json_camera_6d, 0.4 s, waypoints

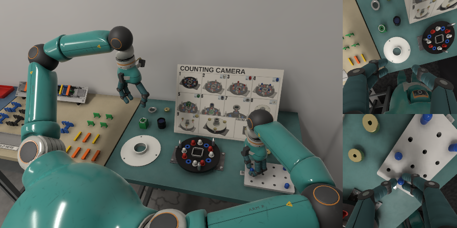R 290 197 893, 10 75 65, 41 56 -72, 9, tips 0 -14 145, 12 12 147, -12 11 147. L -129 -48 886, 9 75 65, 82 31 -48, 52, tips 0 35 146, 12 -34 147, -12 -34 147. Base. Camera 789, -9 -75 -65
{"right": {"position": [0.290, 0.197, 0.893], "rotation": [0.905, -0.342, 0.252, 0.412, 0.563, -0.716], "gripper": 0.009, "thumb": [0.000, -0.014, 0.145], "index": [0.012, 0.012, 0.147], "middle": [-0.012, 0.011, 0.147]}, "left": {"position": [-0.129, -0.048, 0.886], "rotation": [0.568, -0.577, 0.588, 0.818, 0.314, -0.482], "gripper": 0.052, "thumb": [0.000, 0.035, 0.146], "index": [0.012, -0.034, 0.147], "middle": [-0.012, -0.034, 0.147]}, "base": [0.000, 0.000, 0.000]}

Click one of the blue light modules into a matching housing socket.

{"right": {"position": [0.289, 0.189, 0.886], "rotation": [0.904, -0.341, 0.256, 0.414, 0.559, -0.718], "gripper": 0.000, "thumb": [0.000, -0.010, 0.144], "index": [0.012, 0.008, 0.146], "middle": [-0.012, 0.007, 0.145]}, "left": {"position": [-0.128, -0.048, 0.886], "rotation": [0.568, -0.576, 0.588, 0.818, 0.314, -0.482], "gripper": 0.051, "thumb": [0.000, 0.035, 0.146], "index": [0.012, -0.034, 0.147], "middle": [-0.012, -0.034, 0.147]}, "base": [0.000, 0.001, -0.001]}
